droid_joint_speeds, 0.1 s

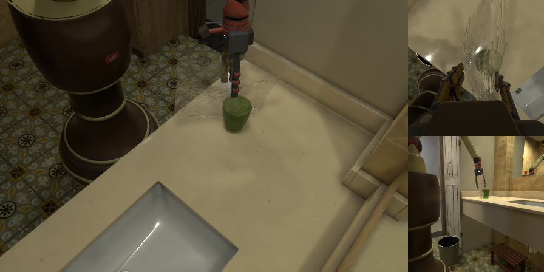R joints -11 20 38 79 -12 37 -29, 662 87 923, 14 -11 -99, 75 -63 17, 63. Torso joints 244. Camera 1045 -508 1623, -37 46 -81, 75 66 3

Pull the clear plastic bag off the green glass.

[0.01, -0.03, 0.01, 0.03, 0.04, -0.04, -0.04, 0.81, 0.000]
